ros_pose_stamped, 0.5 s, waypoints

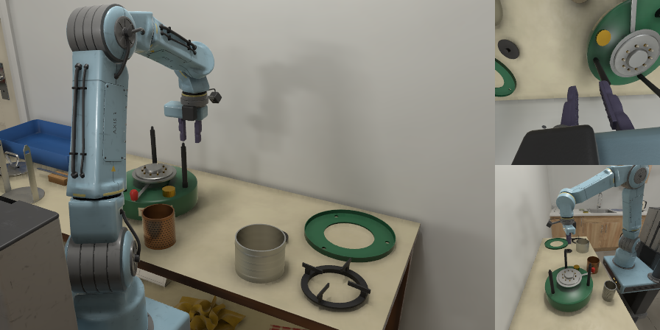R 496 71 229, 0 0 -100, -16 99 0, 30. Camera -472 -569 668, 81 41 -41, 46 -89 1
pose: {position: {x: 0.4957, y: 0.0710, z: 0.2290}, orientation: {x: 0.078, y: -0.997, z: 0.000, w: 0.002}}
gripper: {position: 0.0300}

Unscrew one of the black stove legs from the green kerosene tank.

pose: {position: {x: 0.5153, y: 0.1127, z: 0.2299}, orientation: {x: 0.030, y: -1.000, z: -0.002, w: 0.000}}
gripper: {position: 0.0250}
